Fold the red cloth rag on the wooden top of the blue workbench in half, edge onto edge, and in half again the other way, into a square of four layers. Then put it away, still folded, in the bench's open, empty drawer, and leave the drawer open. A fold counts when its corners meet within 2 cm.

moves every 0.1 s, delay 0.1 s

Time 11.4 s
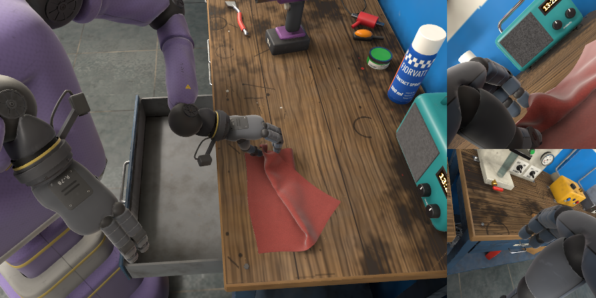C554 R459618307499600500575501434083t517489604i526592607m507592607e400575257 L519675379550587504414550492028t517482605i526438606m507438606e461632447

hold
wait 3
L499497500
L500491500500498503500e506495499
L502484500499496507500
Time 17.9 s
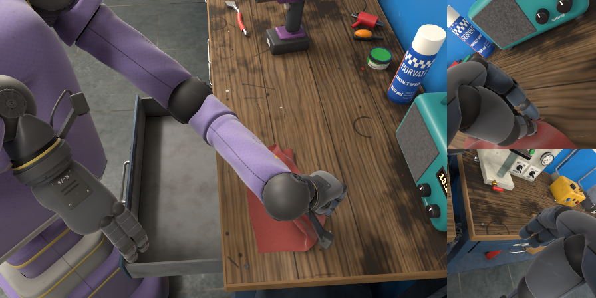C554 R459618307499600500575501434083t517489604i526592607m507592607e400575257 L543667336513599510424516438000t516469606i526458607m507458607e479636381

L481492486506515492500
L480495487505515492500
L479498488505515492500
L479501489504514491500
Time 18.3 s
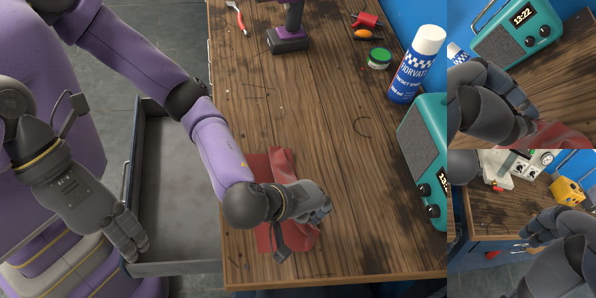C554 R459618306499600500575501434083t517489604i526592607m507592607e400575257 L535665331527595513414530458000t516468606i526459607m507458607e477640386

L480504490504514490500
L480507491504514491500
L481508491503513492500e497505512
L481512493502512493500
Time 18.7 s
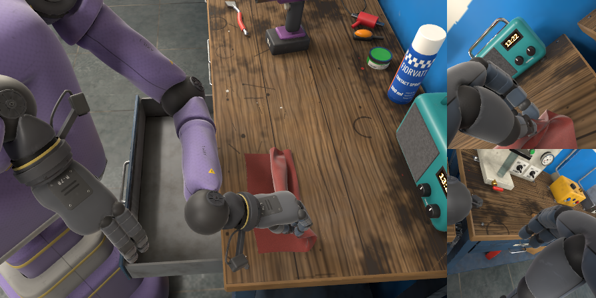C554 R459618306499600500575501434083t517489604i526592607m507592607e400575257 L527668326542590510412543478000t516468606i526459607m507459607e474643391

L481515494501511494500
L484515495501509495500
L488512497501508496500
L493507499
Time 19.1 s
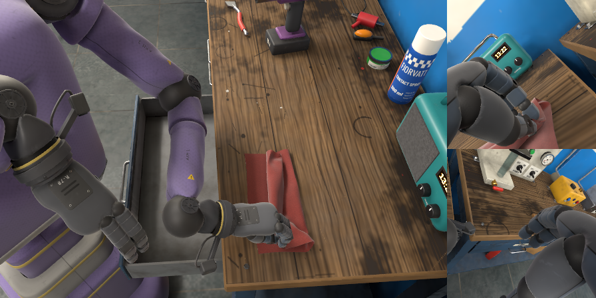C554 R459618306499600500575501434083t517489604i526592607m507592607e400575257 L521674324550587505414550492000t516468606i526459607m507459607e472646396

hold
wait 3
Lt505466482i500519486m500510494
Lt502486494i500501496m500494500
Lt501512500i500484500m500481501
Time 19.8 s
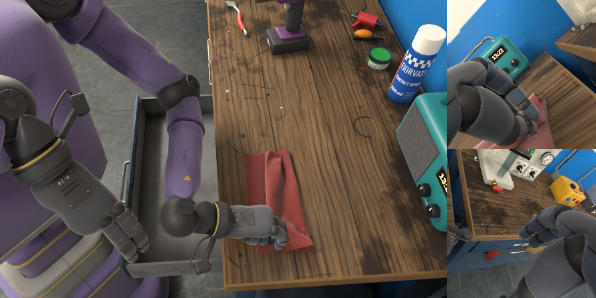C554 R459618306499600500575501434083t517489604i526592607m507592607e400575257 L520675324550587505414550492000t516468606i526457607m507457607e472646396

Lt501522500i500474500m500477501
Lt500526500i500474500m500480500
Lt500515499i500486499m500486499
hold
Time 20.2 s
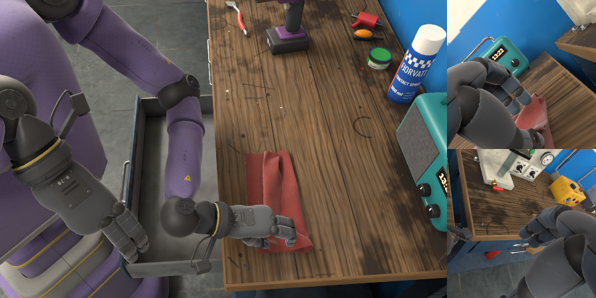C554 R459618306499600500575501434083t517489604i526592607m507592607e400575257 L520675324550586504414550492040t517487606i526431607m507431607e472646396

Lt500504500i500499500m500499500
Lt500504500
hold
Lt500504500
Lt500505501
L498499500500500502500
L499498500499500507500
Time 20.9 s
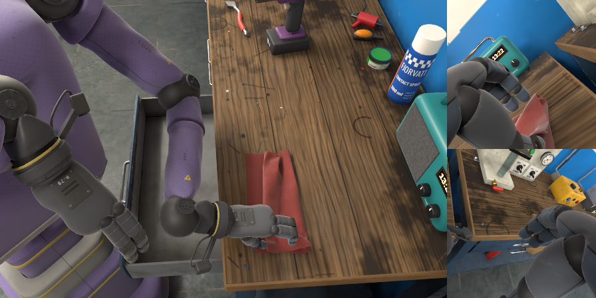C554 R459618306499600500575501434083t517489604i526592607m507592607e400575257 L520675324550587504414550492042t517488605i526430607m507430607e472646396

L500497501499500512500t500505500
L501495502499500516500
L501494502498500517500t500501500
L500494502498501518500t500498500
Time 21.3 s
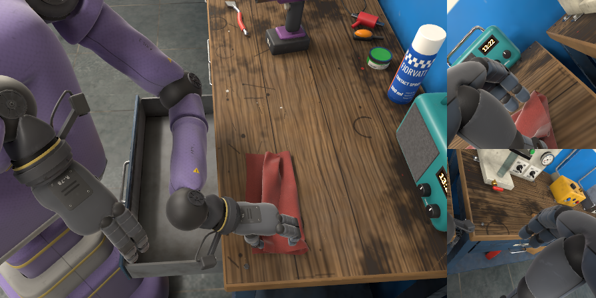C554 R459618306499600500575501434083t517489604i526592607m507592607e400575257 L520674324532595503406532492047t517493606i526430607m507430607e473645396

L500494502498501518500t500497500e508492497
L501494502498500518500
L501495502499500515500
L500496501499500512500
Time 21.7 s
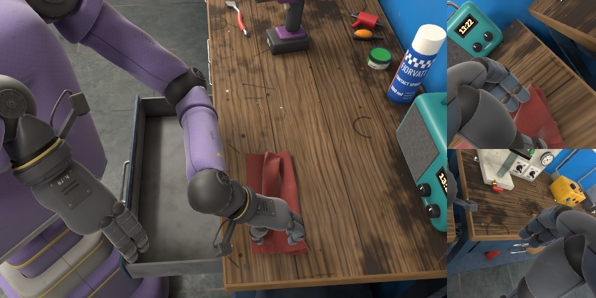C554 R459618306499600500575501434083t517489604i526592607m507592607e400575257 L521673325506600500401506491045t517490606i526430607m507430607e476642396

L499499500499500508500
L498505500500500503500
L494509500
L490507499
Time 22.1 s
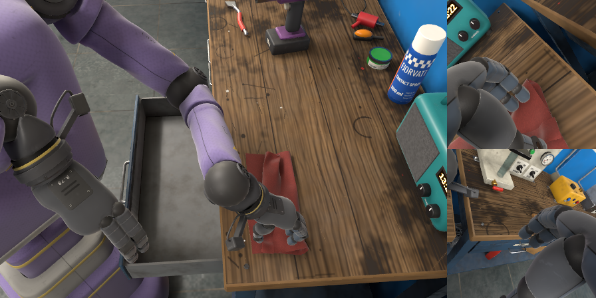C554 R459618306499600500575501434083t517489604i526592607m507592607e400575257 L520674325496600500400496491044t517490606i526430607m507430607e476642395

L486503499
L484501499
L483500498
L483499498
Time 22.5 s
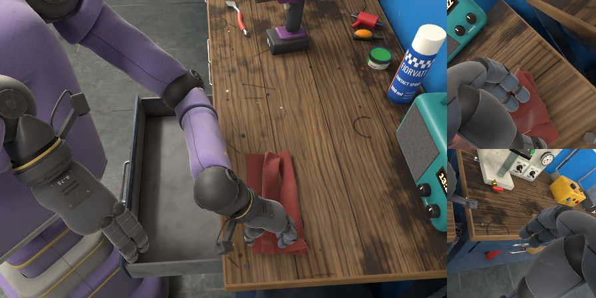C554 R459618307499600500575501434083t517489604i526592607m507592607e400575257 L515676325497600500400497491044t517490606i526430607m507430607e473645395

L483498499
L483499499
L482499499
L482499499
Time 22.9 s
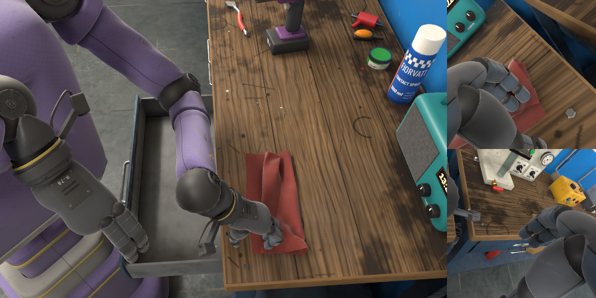C554 R459618306499600500575501434083t517489604i526592607m507592607e400575257 L508676324497600500400497491044t517490606i526430607m507430607e472646395

L484496499
L485491499
L488486499
L492481499e506495495
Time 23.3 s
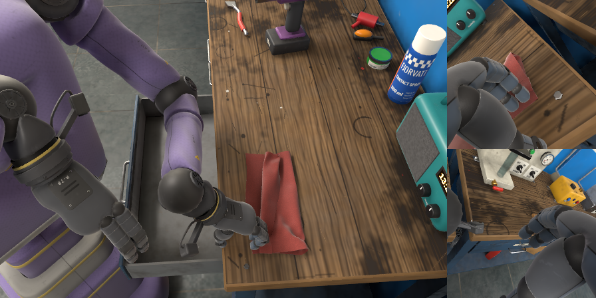C554 R459618306499600500575501434083t517489604i526592607m507592607e400575257 L502674324497600500400497491044t517490606i526430607m507430607e470648395

L496482500
hold
hold
L499498500
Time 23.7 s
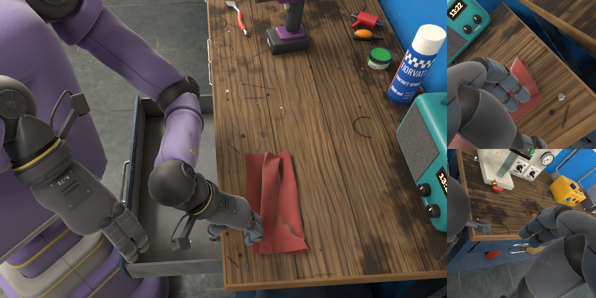C554 R459618306499600500575501434083t517489604i526592607m507592607e400575257 L500669324497600500400497491044t517490606i526430607m507430607e472646394

hold
L502498505t500506500i500493500m500493500
L509498515500501499500
L515498525500502498500i500494500m500494500
L519498531500502497500
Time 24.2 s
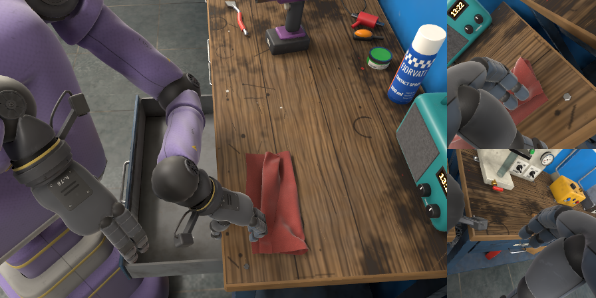C554 R459618306499600500575501434083t517489604i526592607m507592607e400575257 L503668328497600500400497492055t517495606i526425607m507425607e473645400

L521497534500503497500
L522497534500503497500
L521499533e504487534
L518503529500501499500e503487530
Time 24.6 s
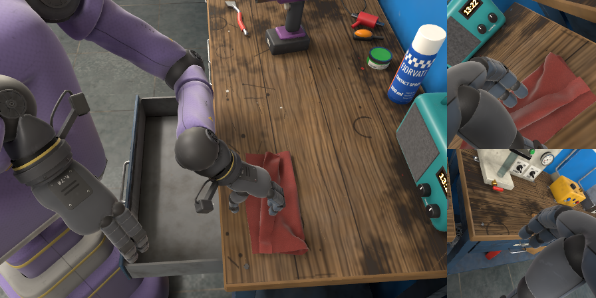C554 R459618307499600500575501434083t517489604i526592607m507592607e400575257 L513668342502600500400502496057t517496606i526423607m507423607e474641416

L515507524500501499500
L512511519
L508512513
L504513507
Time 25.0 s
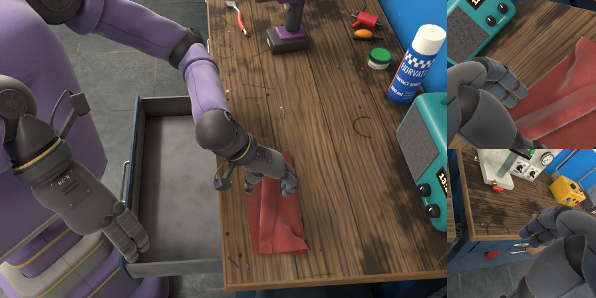C554 R459618307499600500575501434083t517489604i526592607m507592607e400575257 L519672352502600500400502497057t517496606i526423607m507423607e473638424

L501513502
L499513500
L498509500
L498503500
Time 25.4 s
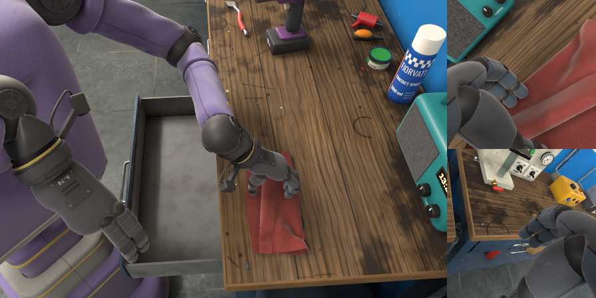C554 R459618306499600500575501434083t517489604i526592607m507592607e400575257 L520678353502600500400502497057t517496606i526423607m507423607e472639425

hold
hold
L499503500t500510500i500491500m500491500
L500502500t501512499
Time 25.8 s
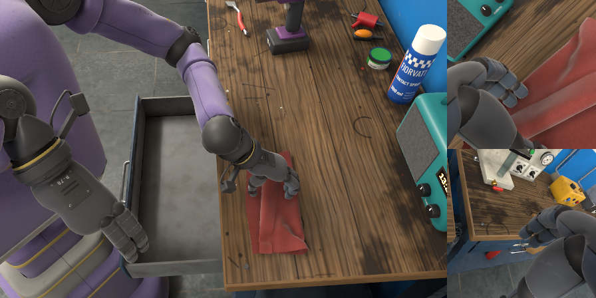C554 R459618306499600500575501434083t517489604i526592607m507592607e400575257 L520678353502600499400502497059t516497606i526423607m507423607e472639425

L500502500t501512499
L500502500t501509498
L500501500
L501501500t500501500i500501500
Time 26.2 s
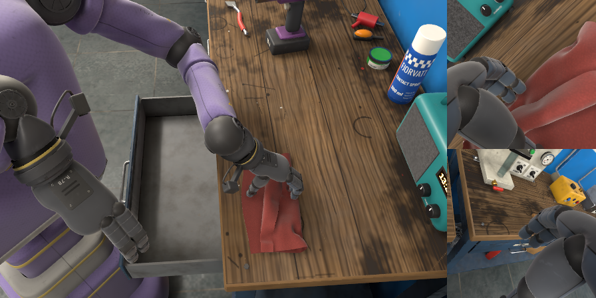C554 R459618307499600500575501434083t517489604i526592607m507592607e400575257 L522678353502600500400502497080t517510605i526415607m507415607e472639424

Lt500489503i500507500m500504500
L499500500t500475504i500515500m500508500
L499500500t501462503i500523498m500512500
Lt501470501i500518498
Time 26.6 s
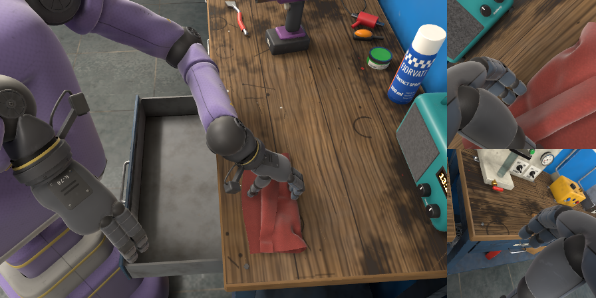C554 R458618307499600500575501434083t517489604i526592607m507592607e400575257 L522678353502600499400502497070t516506606i526420607m507420607e473639424

Lt501484499i500510499m500503500
Lt501497498i500503500m500499500
Lt501503498
Lt501493498i500511499m500509500
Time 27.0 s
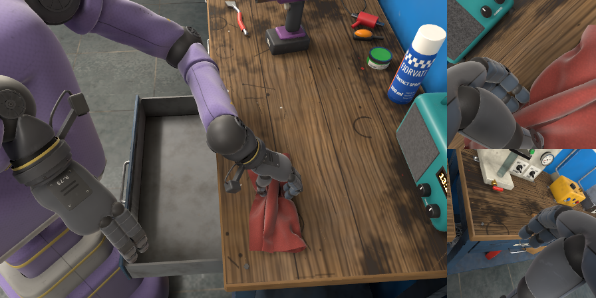C554 R459618306499600500575501434083t517489604i526592607m507592607e400575257 L522677353502600499400502497037t517484607i526431606m507431606e473639424

Lt501495498i500510499m500508499
Li500507499m500506500
Lt500498500
Lt500500501i500501500
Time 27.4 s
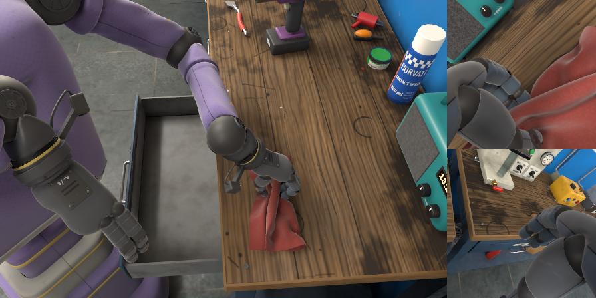C554 R459618306499600500575501434083t517489604i526592607m507592607e400575257 L523678353502600499400502497026t517481605i526440606m507440606e473639424

hold
hold
L498501501i500501500m500501500
L498500501
hold
L498499500
hold
L498499500
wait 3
L499494500
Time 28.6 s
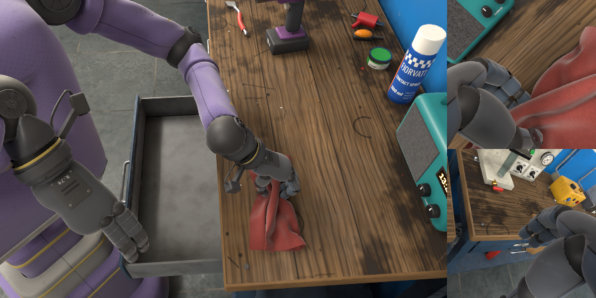C554 R459618307499600500575501434083t517489604i526592607m507592607e400575257 L522678353502600500400502497024t517481606i526441606m507441606e473639424

L499489501
L500485500
L500485500
L500482500t499504500i500494501m500494501
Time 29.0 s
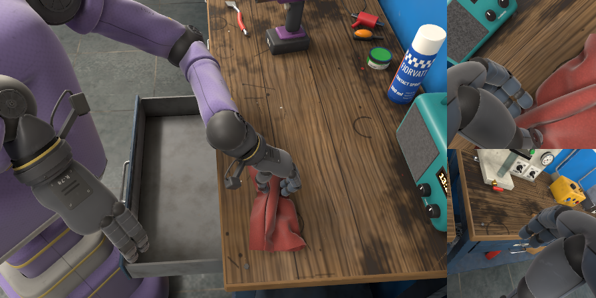C554 R459618307499600500575501434083t517489604i526592607m507592607e400575257 L523673353502600500400502497025t517481606i526441606m507441606e474638424

L500478500t499516500i500482501m500482501
L500477500t500524500i500475501m500476501
L499479500i500480500m500480500
L499486501i500489499m500489499
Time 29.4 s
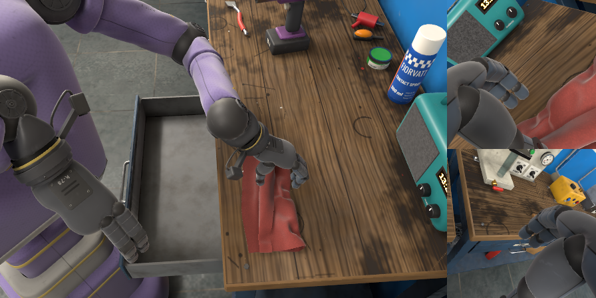C554 R459618306499600500575501434083t517489604i526592607m507592607e400575257 L523664353502600500400502497069t517502606i526418607m507418607e476635424

hold
L498498500
hold
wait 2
L496503512500500501500t500490500i500512500m500512500e498494512
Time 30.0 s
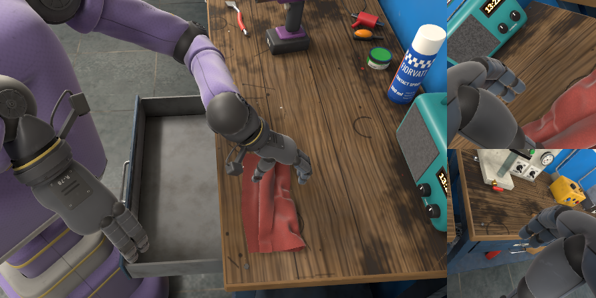C554 R459618306499600500575501434083t517489604i526592607m507592607e400575257 L523663353502600500400502497076t517506606i526414607m507414607e476635424

L493509524500500502500t500489500e494490525
L491512532500500503500t500491499i500510500m500510500
L491512532500500504500t500499499
L493511524t499497500i500502500m500502500
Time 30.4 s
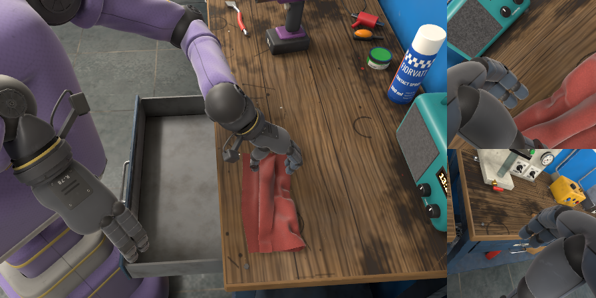C554 R459618307499600500575501434083t517489604i526592607m507592607e400575257 L520668365498600500400498497054t517495606i526426607m507426607e473630436

L496511514500500501500t500492500i500506499m500503499
L497512506t500499500i500501500m500501500
L497512502t500492500i500506500m500503500
L493509500t500502500i500498500m500498500
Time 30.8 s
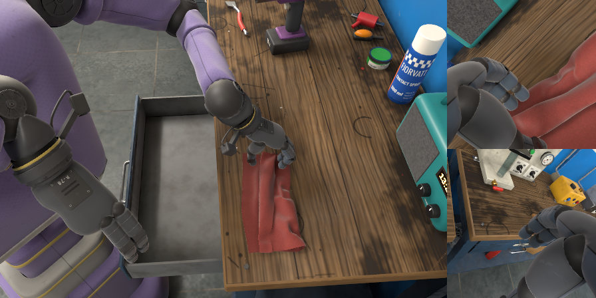C554 R459618306499600500575501434083t517489604i526592607m507592607e400575257 L519674369497600500400497497046t517491606i526429606m507429606e470630440

L489506499i500498500m500498500
L485503499
L483500500
L483499500
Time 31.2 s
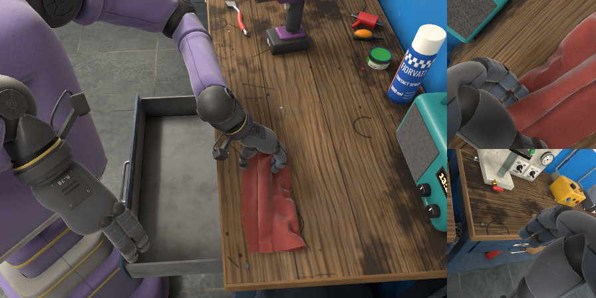C554 R459618307499600500575501434083t517489604i526592607m507592607e400575257 L513676369497600500400497497050t517492606i526427606m507427606e468631441

L484499499
L483499499
L483499500
L483499500
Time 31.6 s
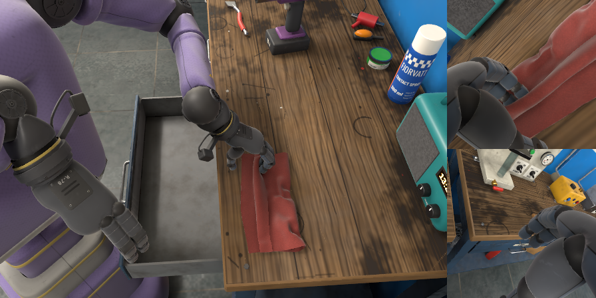C554 R459618306499600500575501434083t517489604i526592607m507592607e400575257 L507676369497600500400497497050t517492606i526427606m507427606e466632442

L483499500
L483499499
L483499499
L483499500
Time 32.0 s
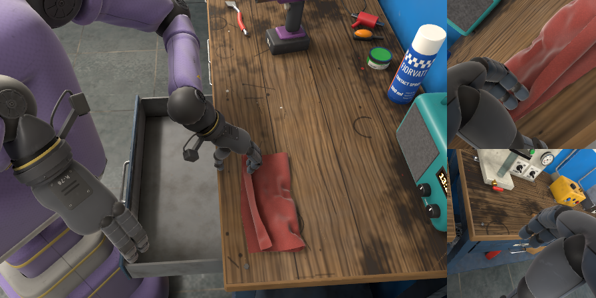C554 R459618307499600500575501434083t517489604i526592607m507592607e400575257 L501676368497600500400497497050t517492606i526427606m507427606e465633443

L484498500
L485494500
L487489500e503499499
L491483500e506496499
